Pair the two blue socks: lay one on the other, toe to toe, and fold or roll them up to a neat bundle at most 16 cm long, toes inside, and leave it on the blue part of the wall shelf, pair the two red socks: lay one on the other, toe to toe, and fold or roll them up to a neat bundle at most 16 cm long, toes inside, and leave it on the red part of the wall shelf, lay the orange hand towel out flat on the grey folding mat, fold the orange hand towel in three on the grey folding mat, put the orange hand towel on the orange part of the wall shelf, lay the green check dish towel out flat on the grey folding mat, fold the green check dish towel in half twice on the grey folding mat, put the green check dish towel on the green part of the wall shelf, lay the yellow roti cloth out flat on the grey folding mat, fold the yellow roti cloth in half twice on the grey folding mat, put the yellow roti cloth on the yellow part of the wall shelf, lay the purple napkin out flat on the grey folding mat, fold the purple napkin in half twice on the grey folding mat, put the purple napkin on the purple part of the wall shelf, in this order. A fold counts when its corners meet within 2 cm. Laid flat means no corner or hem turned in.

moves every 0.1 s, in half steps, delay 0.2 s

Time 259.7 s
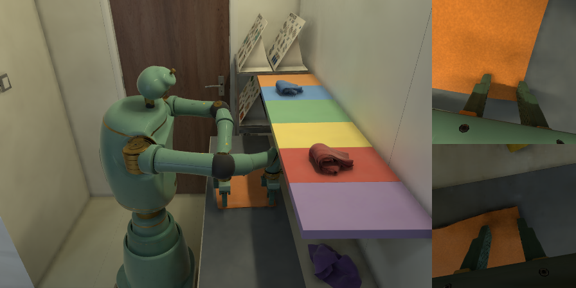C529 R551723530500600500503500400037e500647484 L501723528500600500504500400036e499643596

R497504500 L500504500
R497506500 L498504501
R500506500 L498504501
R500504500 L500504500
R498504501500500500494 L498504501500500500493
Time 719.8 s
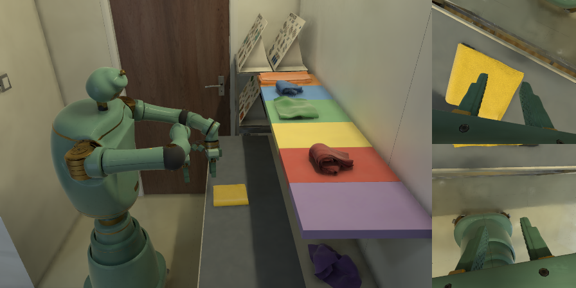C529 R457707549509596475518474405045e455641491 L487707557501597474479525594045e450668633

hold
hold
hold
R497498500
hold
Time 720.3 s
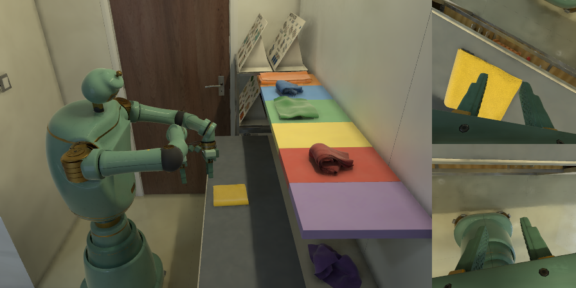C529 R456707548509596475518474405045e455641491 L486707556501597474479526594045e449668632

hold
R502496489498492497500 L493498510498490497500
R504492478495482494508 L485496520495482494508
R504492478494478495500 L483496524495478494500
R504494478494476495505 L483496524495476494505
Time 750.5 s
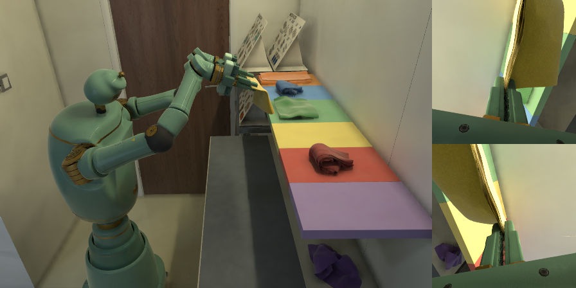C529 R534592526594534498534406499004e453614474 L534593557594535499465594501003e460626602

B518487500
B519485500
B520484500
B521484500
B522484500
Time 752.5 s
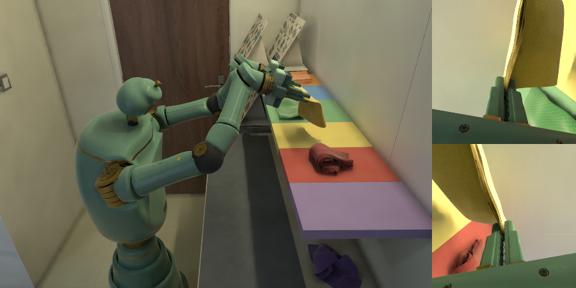C529 R572592497594534498534406499004e490614445 L572593527594535499465594501003e497626573

hold
hold
hold
hold
R509498499499500498500 L509500499500500497500
R520500498500500497500 L519500499
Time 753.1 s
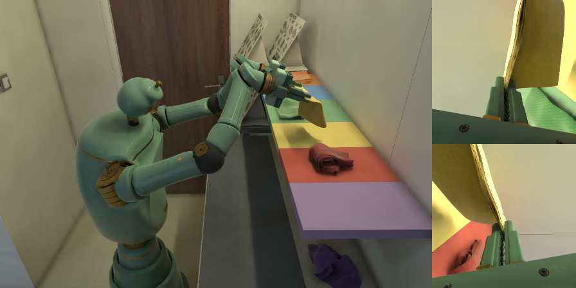C529 R572592497594533498533406499004e491614445 L572593527594535499465594501003e497626573

R528502497500500497500 L526500499499500496500
R528502497499500496500 L528500497498500494500
R526504499501500494500 L528502497499500496500
R527506500501500494500 L529502496501500494500
R527506500498500494500 L531504495500500493500
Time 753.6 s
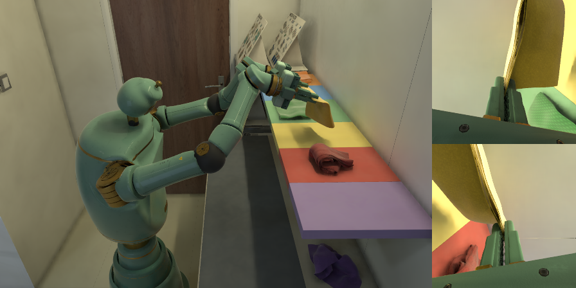C529 R579593496595531498531405499004e492615448 L579593527595532499468595500003e497625572

R530508501498500494500 L530506498498500494500
R530508501501500494500 L532506499499502496500
R531508502501500494500 L533506501501500494500
R531512502499500496500 L534508500500500493500
R533516501499500496500 L536512499
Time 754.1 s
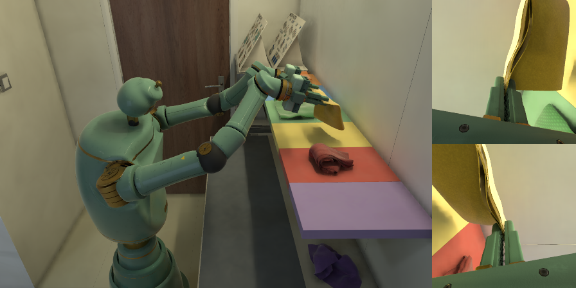C529 R588596496597526498526403499004e493617451 L589595526596527499473596500003e497625570

R533518501 L533518498499500496500
R529520499500500497500 L528520497
R514526499 L514526499
R499532498 L501532502
R487532499501500504500 L490534503501500504500
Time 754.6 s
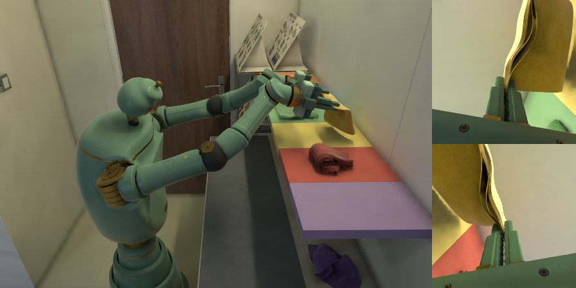C529 R596603496597523498523403500004e494620455 L597602526597524499476597500003e497626567

R480532500500500507500 L480530500500500507500
R471528501500500510500 L471526501500500510500
R464524501501500512500e500504476 L464524501499500513500
R461522501502500513500 L461522501499500513500e502514516
R463522500501500514500 L462524502501500514500
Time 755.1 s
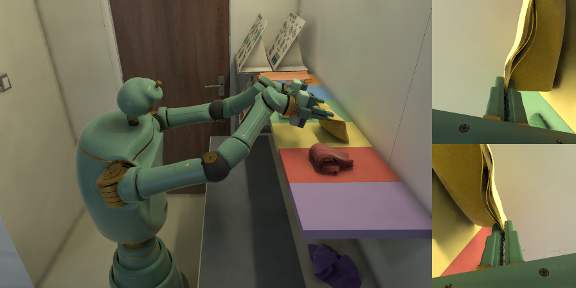C529 R590610497595530498530405499004e495624448 L591609526595530498470595500003e499633572

R461520501499500513500 L461522501501500514500
R463522500499500513500 L462524498501500512500
R466520500500500510500 L464522498501500509500
R468520501 L467520502
R470518499 L467520502
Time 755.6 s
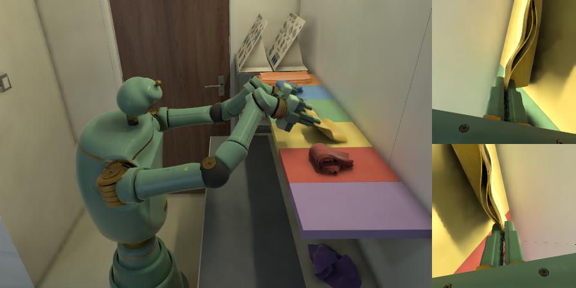C529 R581617497592540499540408499004e494626443 L581616526592540498460592501003e499638575

R473518500 L470522502
R473520500 L472520503
R474518501500502497500 L474518501499500498500
R474514501500502493500 L473516500500500493500
R475514503499500488500 L473514500501498487500
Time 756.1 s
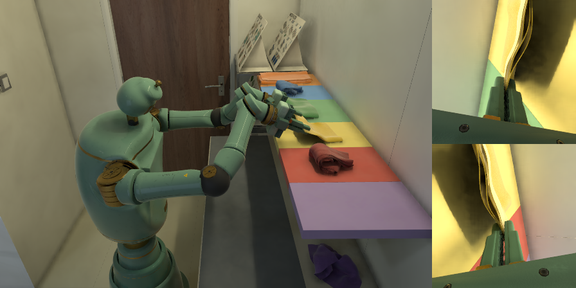C529 R573622497592539498539408499004e494629438 L573622527592540498460592500003e499646579

R476514500499500486500 L474514501499498486500
R477514499499500486500 L477514499499500486500
R478514501501500487500 L480514500501500487500
R480510500501500487500 L482512498500500490500
R487506499 L487506499500500493500
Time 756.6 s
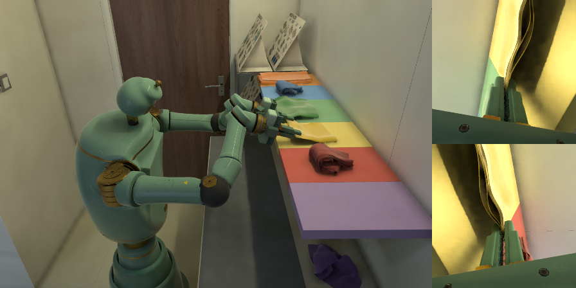C529 R567626497596527498527404499004e494635433 L567626527596527498473596500003e498654584

hold
hold
hold
hold
R500492500500500500514 L498492497500500500514
R503486498500500500532 L499486496500500500534
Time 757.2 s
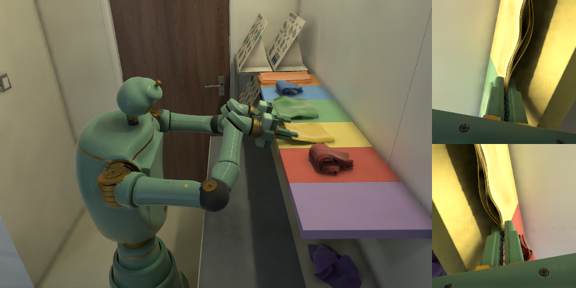C529 R565627497597524498524403499004e493636432 L565627526597524498476597500003e497656584

R503482498500500503500 L500482497500500503500
R500488500500500507506 L499482498500500507538
R493490500501500509500 L494488499500500510500
R486494501500500510500 L487494499500500510539e504488495
R478496501500500510500 L480496502500500510500
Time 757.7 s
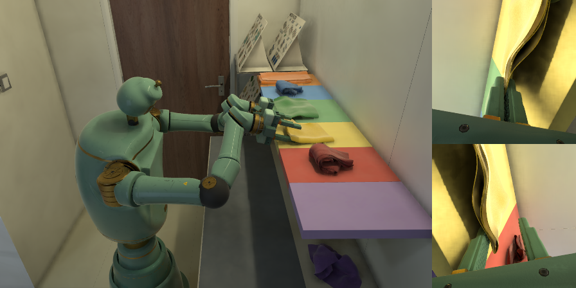C529 R565624497596528498528404499041e494633433 L565624526596529498471596500018e498653582

R475498503500500510500 L474498504501500509500
R473498500499500508500 L470498502500500507500
R473498500500500507504 L470498499500500507500
R473498500500500507500 L474500499500500507500
R476498500500500507500 L477500499500500507500
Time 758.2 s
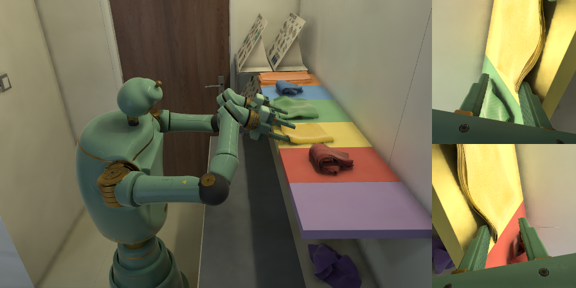C529 R559623497593536498536407499044e493631433 L558623526593537498463593501042e499652580

R478496501500500507497 L478496501500500510500
R478494501500500510500 L477492502501498512500
R480488500499500513500 L478488501501498512500
R481482501501502514500 L481482501499500513500e502474489
R484480502501502514500 L484480502501500514500e502460499
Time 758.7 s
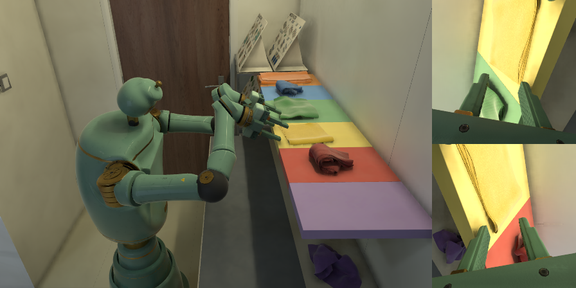C529 R553622497590544499544410499042e493627433 L552622526589545498455589501042e499652575

R486478501501500514500 L487476502501500514500
R492478499499500513500 L493478500501500512500e501454504
R497480500501500512500 L497480500500500510500
R497480502500500510500 L500480500500500510500e499454508
R497480502500500510500 L502480499500500510500
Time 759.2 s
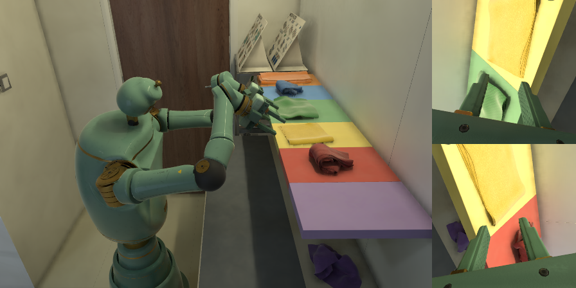C529 R550617497583556498556417499042e491620436 L550616526583556498444583501042e499640575

R498480501501500509500 L502480499500500510500
R500482500501500509500 L500480497500500510500e494460502
R503482500499500508500 L502482499500500510500
R504482499500500507500 L501484502500500507500e494468505
R506484498500500507500 L504484499500500507500
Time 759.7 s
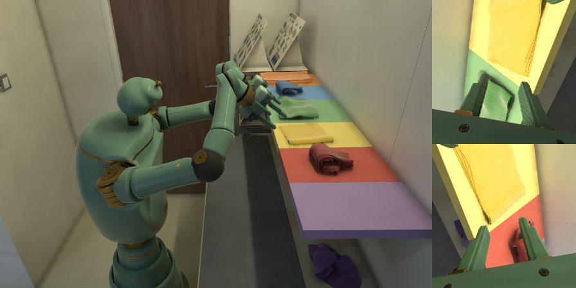C529 R551611497577564498564423499042e490614439 L551611526576564499436576501042e498629575

R506484498500500507500 L506484498500502507500e495474496
L504490499
R500496500
L497496500
hold
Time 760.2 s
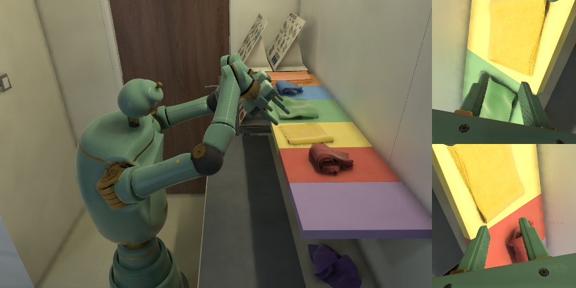C529 R552609497574567498567426498042e490613442 L552609526574567499433574501042e497624575

hold
hold
hold
R500498500 L498500501
hold
